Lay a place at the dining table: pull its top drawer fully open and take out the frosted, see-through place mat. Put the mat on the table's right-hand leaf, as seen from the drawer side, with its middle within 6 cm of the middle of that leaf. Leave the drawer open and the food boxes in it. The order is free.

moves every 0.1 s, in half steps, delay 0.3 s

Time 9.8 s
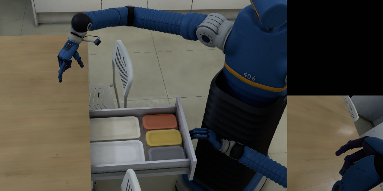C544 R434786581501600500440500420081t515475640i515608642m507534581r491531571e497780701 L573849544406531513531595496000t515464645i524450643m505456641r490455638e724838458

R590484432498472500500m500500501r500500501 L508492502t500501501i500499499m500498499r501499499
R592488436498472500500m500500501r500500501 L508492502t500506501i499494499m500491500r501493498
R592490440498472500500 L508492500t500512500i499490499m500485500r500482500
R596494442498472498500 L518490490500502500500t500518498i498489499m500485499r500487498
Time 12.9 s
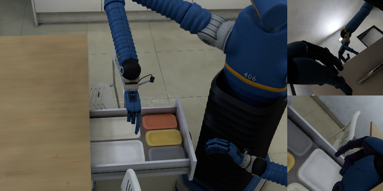C544 R507814536500600500512500401076t515478640i515605642m507534581r491531571e479713669 L593842522408531523530595493035t515484644i523433642m506433642r490433638e744809444

R504578502
R504558502
R502540500
R502528500
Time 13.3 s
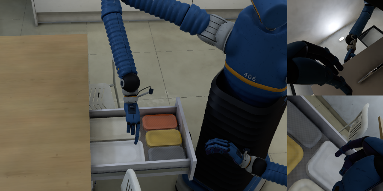C544 R507834536500600500512500401076t515478640i515605642m507534581r491531571e474719661 L593842522408531523530595493035t515484644i523433642m506433642r490433638e744809444

R502512500
hold
hold
R500502502t500504501i500498500
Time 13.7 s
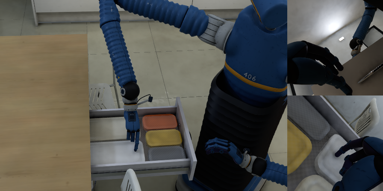C544 R507845536500600500512500401076t515478640i515604642m507534581r491531571e472725657 L593842522408531523530595493035t515484644i523433642m506433642r490433638e744809444

Rt500508501i500495500
Ri500494500
Rt500502501i500493501
Rt500506502i500492502r500500499
Rt501519503i501480502m500500496r500501497
